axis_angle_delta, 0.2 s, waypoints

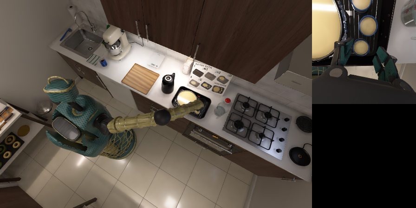R 719 -810 113, 15 -7 -99, -20 -98 4, 67. Base. Camera 48 -779 1544, 31 24 -92, 55 -83 -3

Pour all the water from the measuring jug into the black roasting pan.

position: 0.3 -0.4 1.9; rotation: -0.44 0.54 0.72 9.4; gripper: 7.0
base: 0.0 0.0 0.0
